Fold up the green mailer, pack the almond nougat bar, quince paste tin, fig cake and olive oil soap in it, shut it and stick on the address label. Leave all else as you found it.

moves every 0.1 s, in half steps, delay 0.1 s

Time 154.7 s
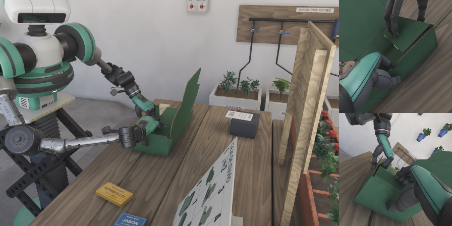C524 R480639509522582554530442576072t515504625i521590625m504591626r488590622l472592608e384617459 L474646543502600501417501556000t514460623i518447625m502450625r487453621l473450610e430616637

R506508509477500508500m500498500
R506506509477500508500 Lr500501500
R506504506484500507500
Ri500500501
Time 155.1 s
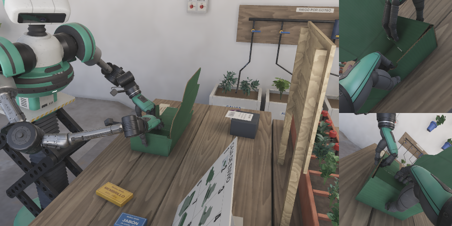C524 R481640510517589542532454583071t515504624i521590625m504590625r488590622l472592608e387614458 L474646543502600501417501556000t514460623i518447625m502450625r487453621l473450610e430616637

Rm500498500
hold
Rt500503500i500499500r500497500l500497501
R500508497493500504500t500508500i500497500r500495500l500495501
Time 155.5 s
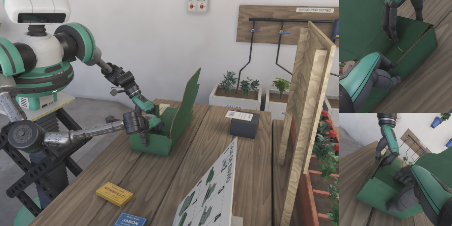C524 R481640510515591538533459585072t515503624i521590626m504590625r488590622l472592608e387613458 L474646543502600501417501556000t514460623i518447625m502450625r487452622l473450610e430616637

R499512496484500507500
R496514493477500508500t500505500i500497500m500497500
R496516490476500509500i500496500m500496500e510478487
R497520491477500511500t500502500i500497500m500497500r500499500
